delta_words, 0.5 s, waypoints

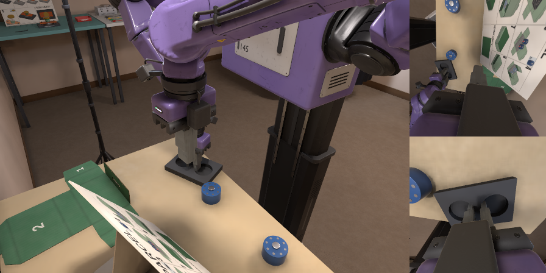R -31 569 665, 0 100 0, -85 0 53, 16. L -30 305 388, 0 100 0, -76 0 -65, 0. Base. Camera 589, 0 57 82, 100 -1 0

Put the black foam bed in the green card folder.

R left 48 up 64 near 22 cw 4 close 6 L right 0 open 1 B500500500
